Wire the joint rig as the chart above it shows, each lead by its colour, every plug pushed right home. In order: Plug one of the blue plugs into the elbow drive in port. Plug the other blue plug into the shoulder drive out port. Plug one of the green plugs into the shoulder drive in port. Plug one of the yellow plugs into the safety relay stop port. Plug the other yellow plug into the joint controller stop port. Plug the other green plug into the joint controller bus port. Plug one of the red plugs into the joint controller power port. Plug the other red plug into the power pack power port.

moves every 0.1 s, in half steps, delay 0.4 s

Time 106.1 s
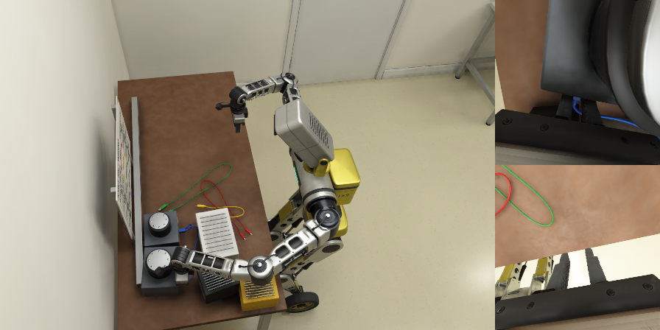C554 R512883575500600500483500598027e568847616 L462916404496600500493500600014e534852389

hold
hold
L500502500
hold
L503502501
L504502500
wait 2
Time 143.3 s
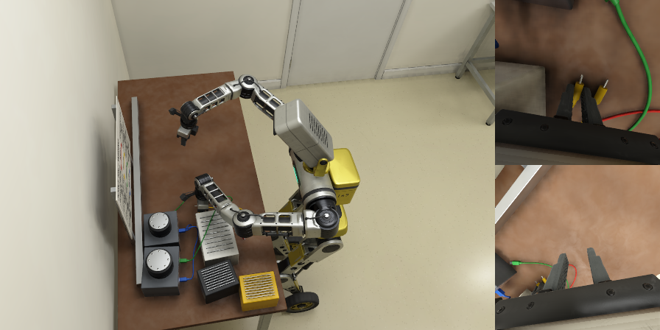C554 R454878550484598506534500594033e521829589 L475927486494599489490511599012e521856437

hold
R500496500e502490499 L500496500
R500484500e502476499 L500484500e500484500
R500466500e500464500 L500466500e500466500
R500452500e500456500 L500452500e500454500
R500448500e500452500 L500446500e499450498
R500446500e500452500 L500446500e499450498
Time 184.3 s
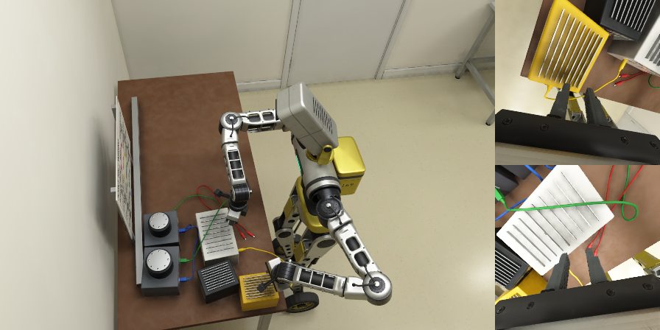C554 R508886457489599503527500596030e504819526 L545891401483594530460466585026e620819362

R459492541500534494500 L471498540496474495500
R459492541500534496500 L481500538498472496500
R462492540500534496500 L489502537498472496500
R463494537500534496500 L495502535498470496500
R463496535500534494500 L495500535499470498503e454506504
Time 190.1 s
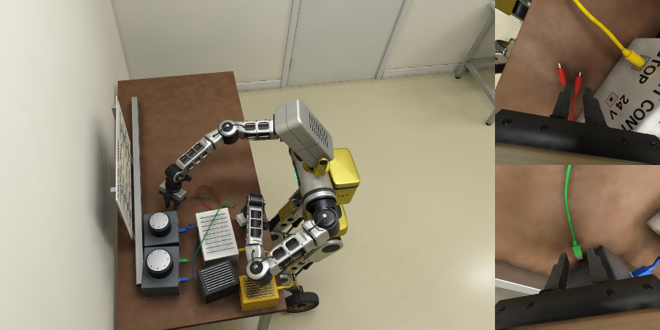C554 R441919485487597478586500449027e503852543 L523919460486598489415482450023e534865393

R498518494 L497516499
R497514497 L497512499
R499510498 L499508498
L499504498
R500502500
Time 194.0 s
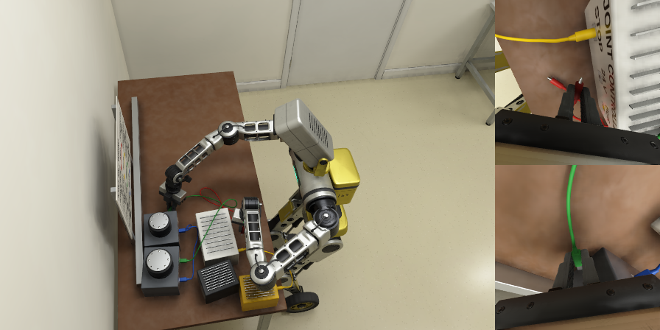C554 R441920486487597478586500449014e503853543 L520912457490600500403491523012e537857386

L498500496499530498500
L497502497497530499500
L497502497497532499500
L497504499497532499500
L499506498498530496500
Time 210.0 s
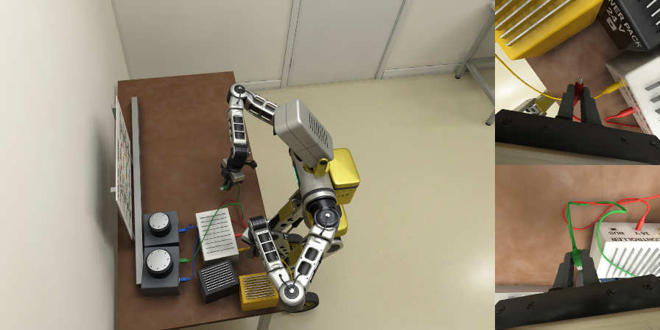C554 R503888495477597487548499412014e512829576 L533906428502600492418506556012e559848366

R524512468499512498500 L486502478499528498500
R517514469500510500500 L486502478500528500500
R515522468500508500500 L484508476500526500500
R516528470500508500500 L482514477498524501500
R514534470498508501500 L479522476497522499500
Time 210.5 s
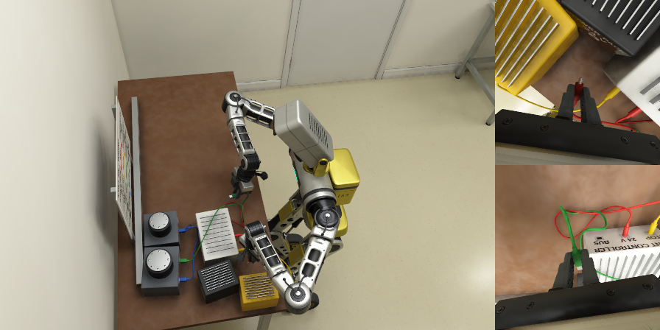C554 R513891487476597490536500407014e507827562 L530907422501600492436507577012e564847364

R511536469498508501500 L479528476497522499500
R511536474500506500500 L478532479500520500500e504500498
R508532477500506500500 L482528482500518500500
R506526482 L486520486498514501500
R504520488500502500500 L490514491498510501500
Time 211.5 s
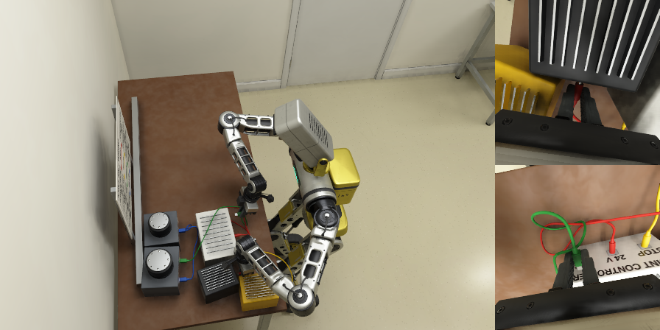C554 R519905473475597494524500403014e503835541 L520916412498599490468509594012e567849363

L498500501
L496500502
L494500500
L492500497
L490500496
L490500496
L490502498
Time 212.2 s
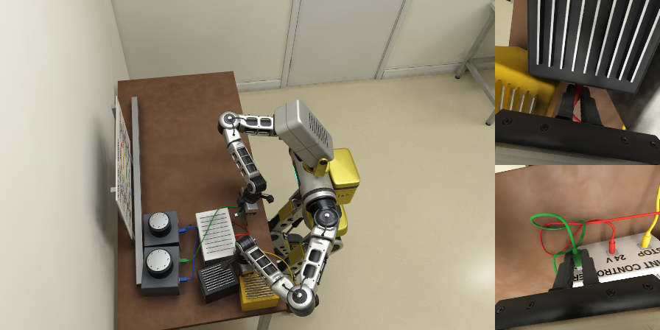C554 R518905473475597494524500403014e503835541 L520917412498599490468509594012e567849363

L490500498
L488500496
L485502495501500502500
L483502496
L481502495
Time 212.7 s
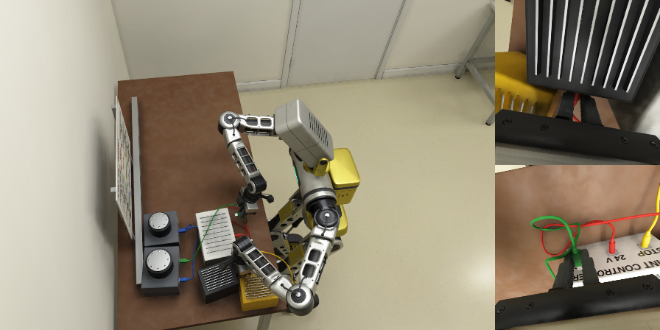C554 R518905473475597494524500403014e503835541 L518917411498599490468509594012e566849363

hold
hold
L498502501501500502500
hold
hold
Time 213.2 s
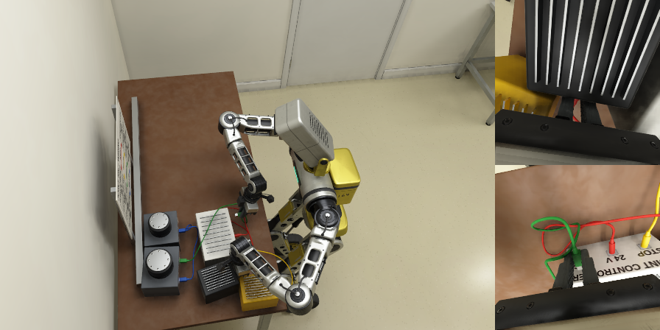C554 R519905473475597494524500403014e503835541 L516917410499600490468509594012e565849364

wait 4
L501500502501502502500
L503500503
hold
L506500504
hold
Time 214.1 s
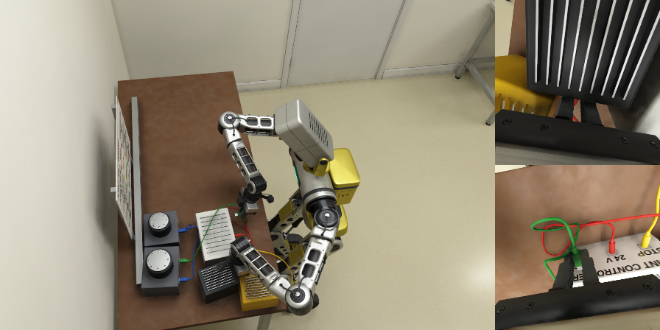C554 R518905473475597494524500403014e503835541 L516917411499600490468509594012e565849364

hold
hold
hold
L503500503499500498514
L501500502499500498507
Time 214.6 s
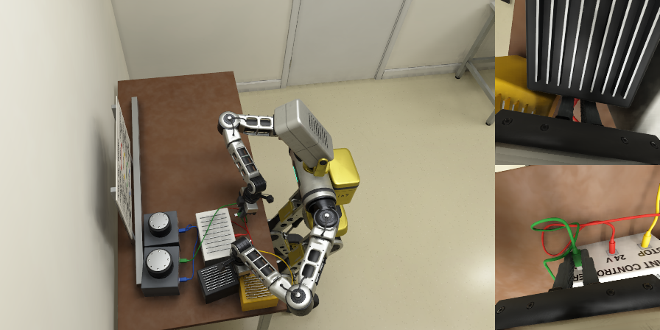C554 R518905473475597494524500403014e503835541 L516917410497599490468508594012e566849363

hold
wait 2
R500506500 L501490502
R497512499 L501478502
R495516498 L503468503
R494520496 L504462505500502500505
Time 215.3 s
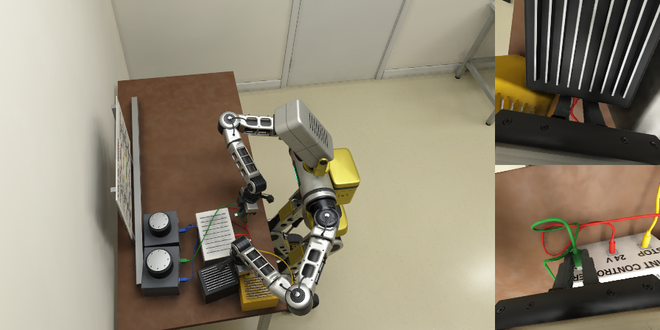C554 R518905473475597494524500403014e503835541 L517917411498599490468509594019e565849364

R494522496 L506458504502504504500
R495522498 L506456504502508506500
R495522498 L509458505501514508500
R494522496 L509458507502516510504
R495520498 L510460504502516510500
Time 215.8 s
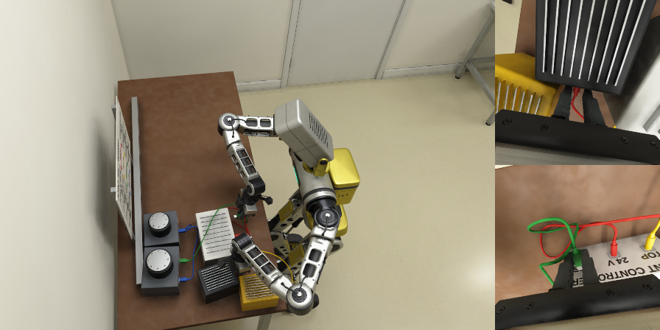C554 R517909473475597494524500403014e503838540 L517910411498599490469509595024e566847363

R495518498 L510460504502516510504
R497514499 L511462506502518510500
R499508498 L513464505504520509506
R500504500 L515466505506524510500
L516466506507526512505
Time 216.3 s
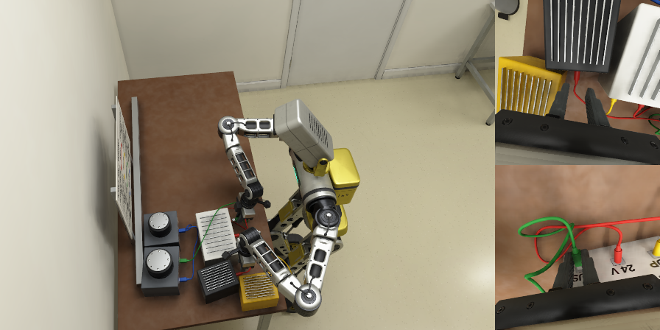C554 R516915472475597494524500403014e502841539 L519899413488599493480505598028e572844361

L514468507507526512500
L514470507509526511506
L516470506509526511500
L516468506506526510505
L516470508506526510500
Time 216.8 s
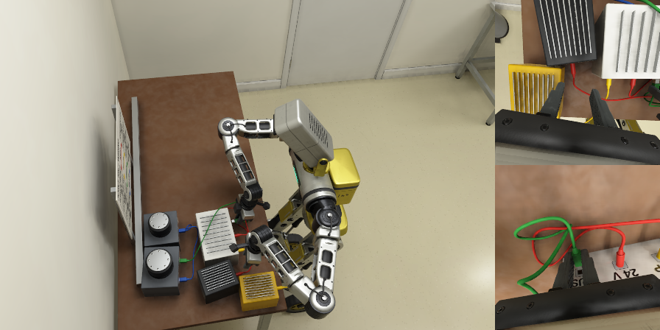C554 R515917472475597494524500403014e502843539 L523888414477597501500499600043e581841359

L516472508509524511504
L518474506508522510500
L515478505506520508500
L510486504505516507500
L505492502504512505500
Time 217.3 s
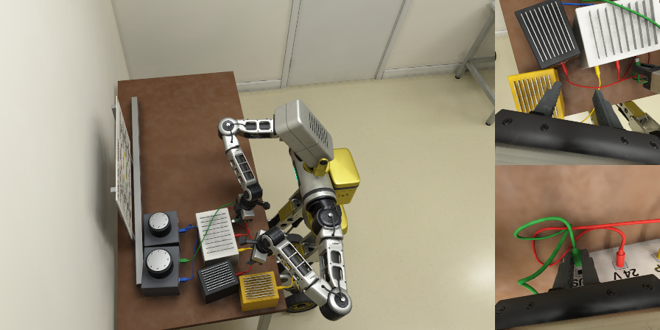C554 R515917472475597494524500403014e502843539 L527880416469594514525494597054e594841358

L503496501
L500498500500500500505
L500500500500500500500
hold
L500500500500500500497
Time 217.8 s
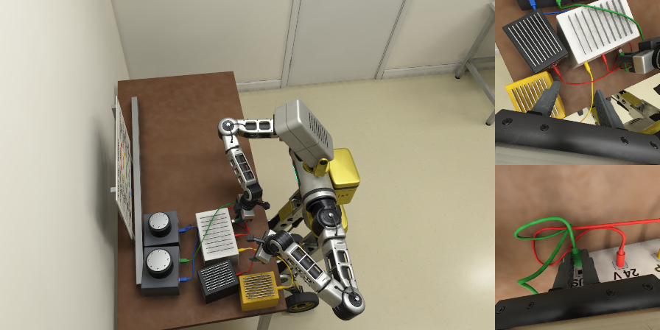C554 R515917472475597494524500403014e502843539 L531875418465590525542491590058e604841358

L500500500
hold
hold
R497500499
R496498500
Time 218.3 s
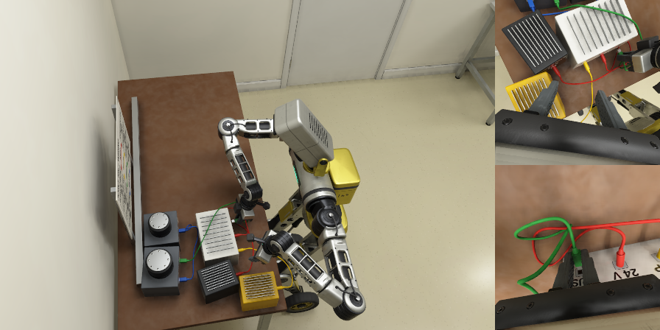C554 R515917472475597494524500403014e502843539 L531875418465590526543491590062e604841358

R494498500
R491500499
R491500499
R490500498
R490498498
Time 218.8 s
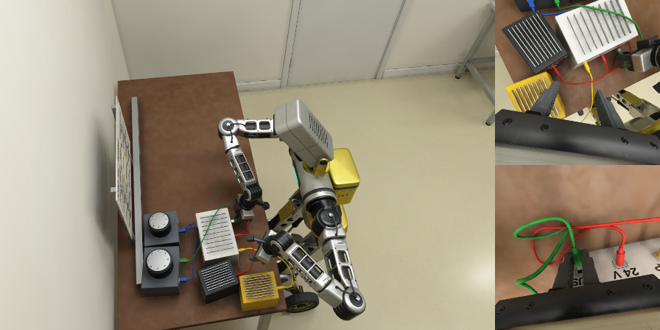C554 R515916472475597494524500403014e502843539 L531875418465590525543491590060e604841358

R490500498
R488498496
R486498497
R483498496
R483498496
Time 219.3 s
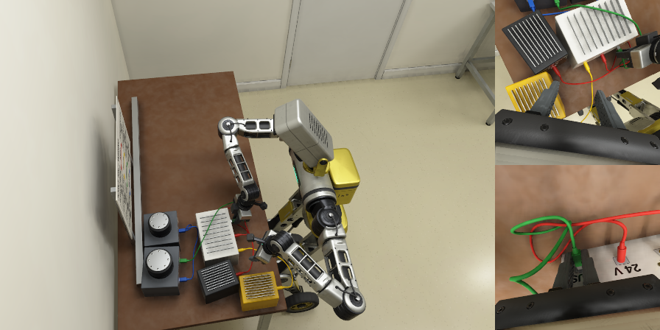C554 R512917471476597494524500403014e502842540 L531875418465590525542491590060e604841358

R481498497
R479498496
R480498498500502504500
R484498498
hold
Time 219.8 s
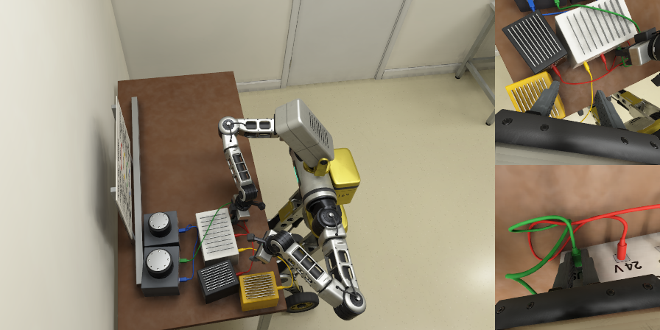C554 R511916471477597494524500403014e502843540 L531875418465590525543491590060e604841358

hold
R488498498
R494500500
R500500500
R505500502
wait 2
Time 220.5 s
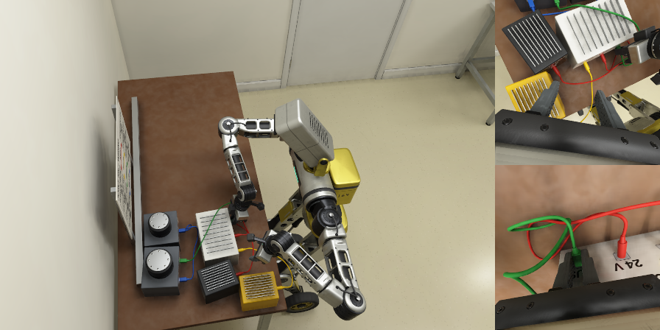C554 R510917471477597494524500403014e502843540 L531875418465590525543491590060e604841358

R505498502
hold
hold
R505498502500500500514
R503498501
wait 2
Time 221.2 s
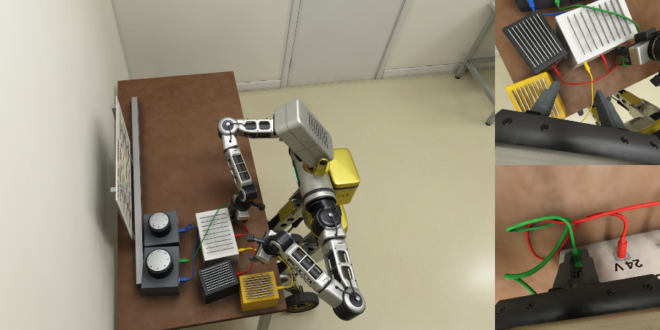C554 R510917471474596494524500403014e502843540 L531875418465590525542491590060e604841358

hold
hold
R503488501
R507474501e500478500
R510460502 Le500502500
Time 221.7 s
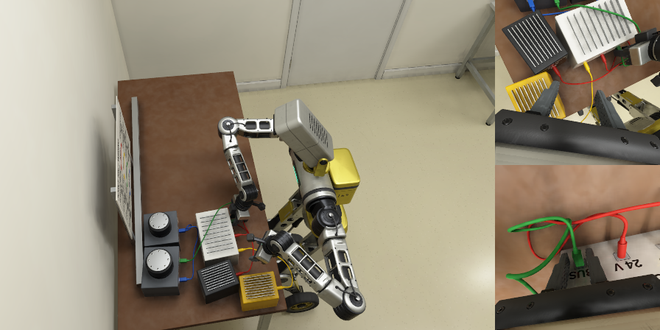C554 R510916471474596494524500403028e502843540 L531875418465590525543491590060e604841358

R512450504500500500505
R513444505 L500500500
R512440508
R510440513e504458516
R506438519502500499504
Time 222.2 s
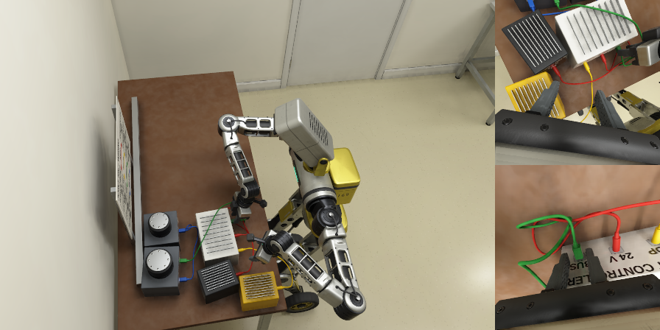C554 R512910471474596494524500403029e502839540 L531875418465590525543491590060e604841358

R505438522
R504444526499500498503
R503452527
R500460530
R498468531500496500500
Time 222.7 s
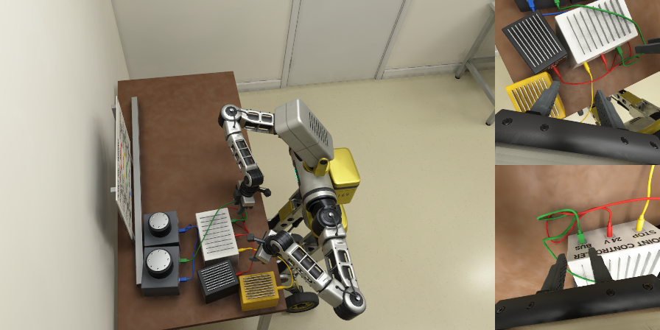C554 R515893475474597494523500403037e503829544 L531875418465590525543491590060e604841358

R498476531499494498504
R496480532498492496500
R495480535498492496503
R495482535498492496500
R496482536498492494500
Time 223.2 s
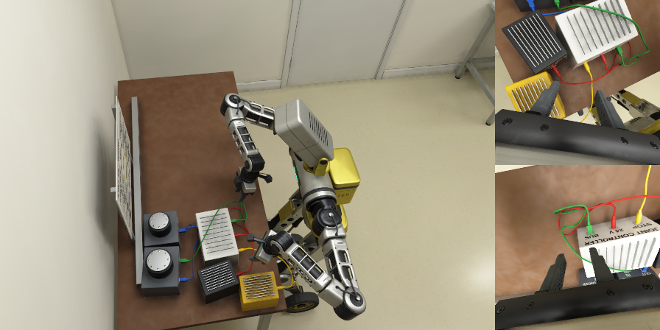C554 R515881483475597493525499403044e506823554 L531875418465590525543491590060e604841358

R495484539498494494500
R494486542498494496504
R494484544498492496500
R495482545498492496503
R494484548498492496500
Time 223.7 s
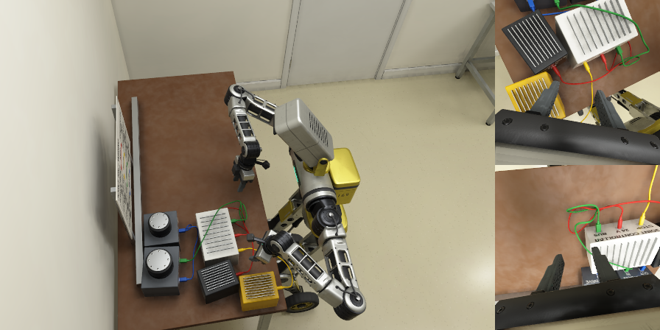C554 R514876493480597489532496406047e510824568 L531875418465590525543491590060e604841358

R491484551498492496500
R490486554498492496500
R493488555498494496504
R493488557498494496500
R490488560498492496503
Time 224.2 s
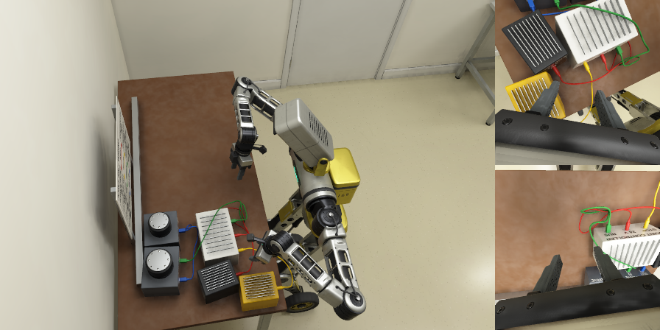C554 R512872505484598485539493408054e517826583 L531875418465590525543491590060e604841358

R489490563500492496500
R489488563498492496500
R490490565498492496500
R489492567498494496504
R487494568498494496500
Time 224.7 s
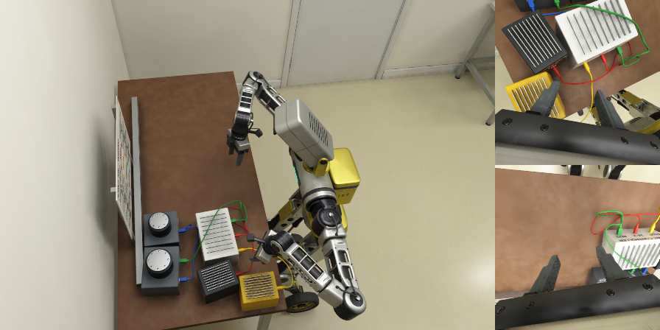C554 R510868521489598483545489411061e529831598 L531875418465590525543491590060e604841358

R488496570498492496500
R488496574498492496500
R487494577498492496504
R488496570498494496500
R492500560500494496500
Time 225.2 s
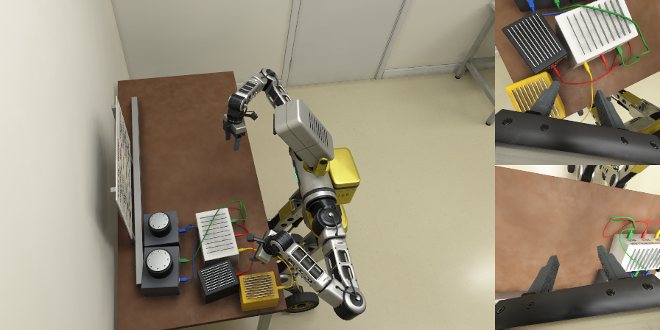C554 R507866540494598480551486415065e544836608 L531875418465590525543491590060e604841358

R493502546
R494502533500498500500
R496502517500498500500
R500502504500498500504
hold
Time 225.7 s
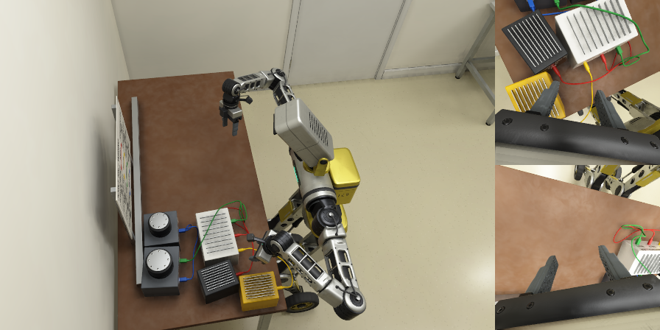C554 R504865558499598478556482419069e555839613 L531875418465590525543491590060e604841358

R500500500500502500497
hold
hold
hold
hold
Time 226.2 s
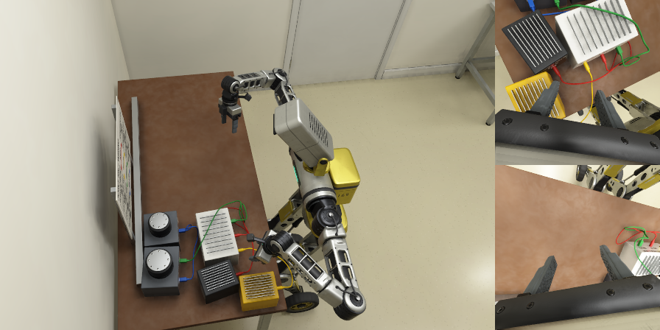C554 R503865561499597478557482420073e557839614 L531875418465590525542491590060e604841358

hold
hold
hold
hold
hold
